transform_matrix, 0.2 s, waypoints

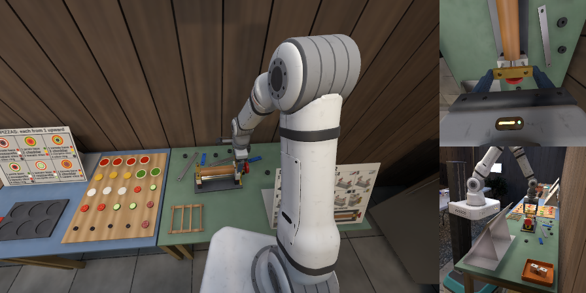R 463 176 167, 0 0 -100, 95 32 0, 84. Base. Camera 0 166 810, 64 13 -76, 20 -98 0
matrix: -0.317 0.948 0.002 0.463 0.948 0.317 -0.001 0.176 -0.002 0.002 -1.000 0.167; gripper: 0.084
base: 0.000 0.000 0.000

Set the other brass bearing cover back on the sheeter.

gripper: 0.074
